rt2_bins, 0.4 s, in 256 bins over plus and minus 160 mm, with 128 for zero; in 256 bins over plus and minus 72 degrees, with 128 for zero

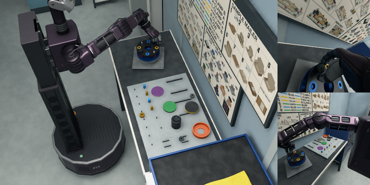R 567 102 120, 0 0 -100, 67 -74 0, 34, tips 13 16 104, 20 63 105, 5 63 105, -8 34 54, -18 33 49. Base. Camera 129 -1400 1577, 12 61 -78, 96 -28 -7

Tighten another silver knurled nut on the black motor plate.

0 128 129 128 129 128 186 147 128 128 128 128 128 128 128 128 128 128 128 129 128 128 129 128 128 128
